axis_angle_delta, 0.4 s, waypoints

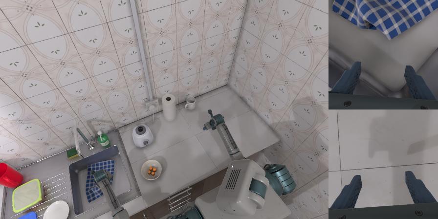R 658 -303 943, 38 0 -93, 0 -100 0, 70. L 598 562 890, 13 8 -99, 54 -84 0, 70. Camera -10 277 2236, 60 -20 -77, -41 -91 -8

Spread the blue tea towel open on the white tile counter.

right position: 0.0 0.0 0.0
left position: 1.6 0.9 -3.8; rotation: 0.02 -0.23 0.97 29.2; gripper: 6.6
